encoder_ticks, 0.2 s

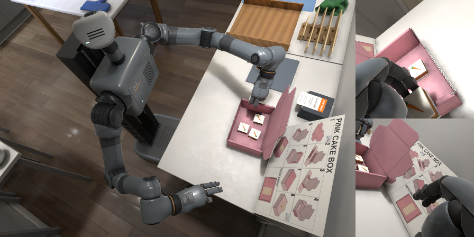R joints 3 42 30 123 77 -83 -21, 510 -377 987, 28 19 -94, 77 53 34, 96, tips 16 -13 122, 29 106 124, 6 107 125, -13 40 67. L joints 58 39 -35 81 87 -91 -49, 625 122 914, 0 14 -99, 5 99 14, 45, tips 16 -16 124, 26 -78 125, 6 -77 125, -13 -42 57. Torso joints 580. Base. Camera 563 -433 1768, -28 37 -89, 93 32 -17
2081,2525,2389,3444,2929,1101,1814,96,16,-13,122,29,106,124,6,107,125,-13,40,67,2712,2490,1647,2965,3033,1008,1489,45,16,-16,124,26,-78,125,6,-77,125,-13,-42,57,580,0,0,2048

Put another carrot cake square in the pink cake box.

2081,2525,2389,3444,2929,1101,1814,96,16,-13,122,29,106,124,6,107,125,-13,40,67,2720,2444,1622,2977,3013,1024,1516,30,17,-24,123,26,-74,125,6,-73,124,-13,-41,57,580,0,0,2048
